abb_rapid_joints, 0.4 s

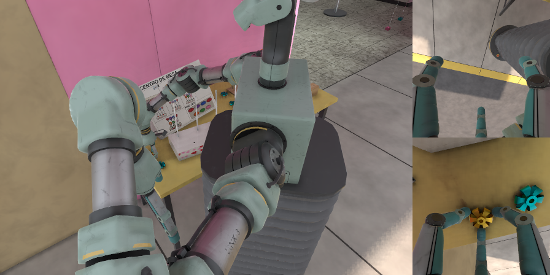R joints 65 30 -104 54 104 -66 -41, 560 -293 17, 1 0 -100, 6 100 0, 46, tips 0 -31 147, 27 16 147, -27 16 147. L joints 143 74 -95 133 -105 146 -82, 243 340 544, 0 0 -100, 0 -100 0, 142, tips 0 82 147, 71 -41 147, -71 -41 147. Torso joints 493. Base. Camera 50 607 988, 18 -73 -66, -98 -20 -4
T_ROB_R: MoveAbsJ [64.9,29.9,-103.5,53.9,103.9,-65.6,-40.9], vmax, fine, tool0;
T_ROB_R: g_MoveTo 46.3;
T_ROB_R: Set_thumb [0.0,-31.3,146.8];
T_ROB_R: Set_index [26.9,15.5,146.8];
T_ROB_R: Set_middle [-26.7,15.7,146.9];
T_ROB_L: MoveAbsJ [142.8,74.3,-95.0,132.8,-105.2,146.4,-82.0], vmax, fine, tool0;
T_ROB_L: g_MoveTo 142.1;
T_ROB_L: Set_thumb [0.0,82.0,146.6];
T_ROB_L: Set_index [71.1,-41.0,146.5];
T_ROB_L: Set_middle [-71.1,-41.0,146.5];
Set_torso [493.4];
Set_base [0.0,0.0,0.0];

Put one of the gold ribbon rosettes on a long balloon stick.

T_ROB_R: MoveAbsJ [64.2,29.2,-103.1,52.1,104.0,-65.3,-42.2], vmax, fine, tool0;
T_ROB_R: g_MoveTo 25.0;
T_ROB_R: Set_thumb [0.0,-26.2,146.8];
T_ROB_R: Set_index [21.1,12.0,146.8];
T_ROB_R: Set_middle [-22.2,12.7,146.9];
T_ROB_L: MoveAbsJ [142.7,74.2,-95.0,132.8,-105.2,146.3,-81.9], vmax, fine, tool0;
Set_base [0.2,0.1,0.0];
